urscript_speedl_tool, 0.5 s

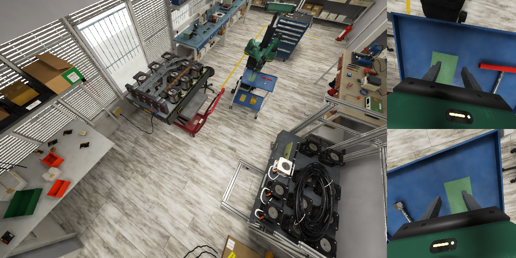R 1023 1556 1877, 0 100 0, -84 0 54, 61. L 1101 1556 2000, 0 100 0, 84 0 -54, 60. Base. Camera 2426, -2 88 48, 100 2 0

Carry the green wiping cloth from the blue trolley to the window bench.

speedl(in_tool([0.013, -0.002, 0.114, -0.04, 0.00, -0.02]), a=5) # right
rq_move(114) # right
speedl(in_tool([-0.001, -0.001, 0.113, 0.03, 0.00, -0.01]), a=5) # left
rq_move(116) # left
set_base([0.000, 0.000, 0.000])
